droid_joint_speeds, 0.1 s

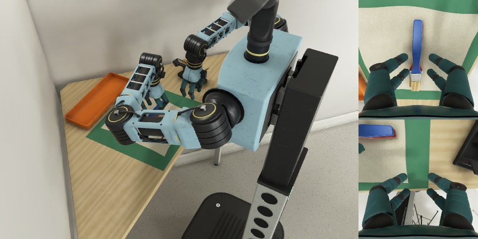R joints 68 57 -86 136 -111 88 -11, 328 -157 919, 4 1 -100, 0 -100 -1, 39, tips 19 -29 130, 19 26 131, -19 26 131, -19 -26 130. L joints 68 13 -84 90 -113 91 -101, 427 -21 894, 1 0 -100, -100 -5 -1, 39, tips 19 28 131, 19 -28 131, -19 -27 131, -19 27 131. Torso joints 732. Base. Camera -164 804 1884, 34 -60 -72, -87 -50 0

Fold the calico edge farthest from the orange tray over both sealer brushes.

[-0.06, -0.05, -0.07, 0.01, -0.17, -0.03, 0.08, 0.73, 0.000, 0.011, -0.002, 0.000, -0.012, 0.000, 0.000, -0.012, 0.000, 0.000, 0.017, 0.000, -0.19, 0.58, 0.11, 0.80, -0.17, 0.07, 1.46, 0.62, 0.000, 0.000, 0.000, 0.000, 0.000, 0.000, 0.000, 0.000, 0.000, 0.000, 0.000, 0.000, 0.000, 0.000, 0.000, 0.00]
